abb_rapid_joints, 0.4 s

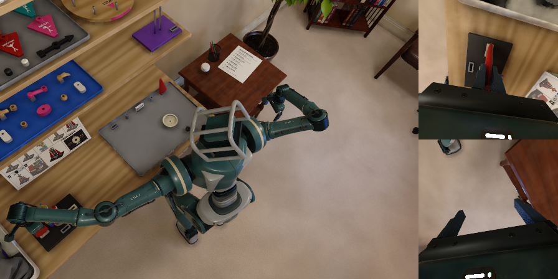R joints 43 137 -68 126 111 -62 90, 169 -518 74, 0 0 -100, 99 -17 0, 110. L joints 38 100 -33 39 -89 99 48, 182 795 141, 0 0 -100, 97 26 0, 13. Torso joints 221. Base. Camera -331 508 1553, 31 -36 -88, -54 -83 15
T_ROB_R: MoveAbsJ [43.5,137.2,-67.8,125.9,111.0,-61.7,90.0], vmax, fine, tool0;
T_ROB_R: g_MoveTo 110.0;
T_ROB_L: MoveAbsJ [37.9,99.9,-33.0,38.8,-89.4,99.4,48.2], vmax, fine, tool0;
T_ROB_L: g_MoveTo 12.7;
Set_torso [221.5];
Set_base [0.0,0.0,0.0];

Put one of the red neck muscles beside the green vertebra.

T_ROB_L: MoveAbsJ [40.3,100.6,-38.5,40.3,-86.7,97.6,48.9], vmax, fine, tool0;
T_ROB_L: g_MoveTo 0.4;
Set_base [-0.1,0.1,0.0];
